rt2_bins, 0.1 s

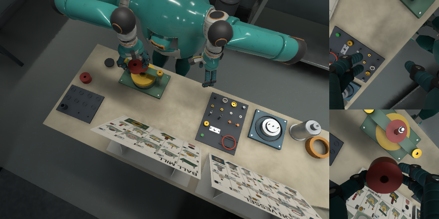R 410 -6 262, 0 0 -100, -68 73 0, 49, tips 0 -34 145, 12 32 146, -12 33 147. L 324 265 242, 0 0 -100, -83 -56 0, 73, tips 0 46 145, 12 -45 146, -12 -45 146. Base. Camera 756 271 917, -31 -13 -94, -39 92 0

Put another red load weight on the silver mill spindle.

0 122 129 128 128 128 127 187 128 128 128 128 128 128 128 128 128 128 128 128 128 128 128 106 128 128 128 128 128 128 128 128 128 128 128 128
